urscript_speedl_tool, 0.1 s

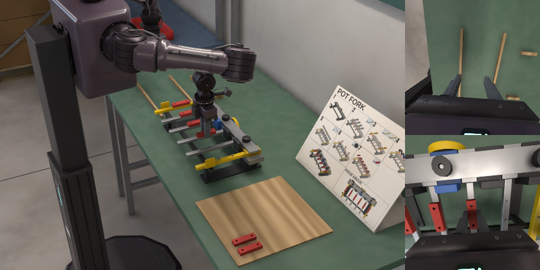R -15 996 1538, 0 100 0, 41 0 -91, 19. L -230 935 1994, 0 100 0, 91 0 41, 54. Base. Camera 1084, -1 55 84, 100 3 0

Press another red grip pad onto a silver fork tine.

speedl(in_tool([0.000, -0.001, 0.005, 0.00, 0.00, 0.00]), a=5) # right
rq_move(167) # right
speedl(in_tool([0.000, 0.000, 0.000, 0.00, 0.00, 0.00]), a=5) # left
rq_move(131) # left
set_base([0.000, 0.000, 0.00])
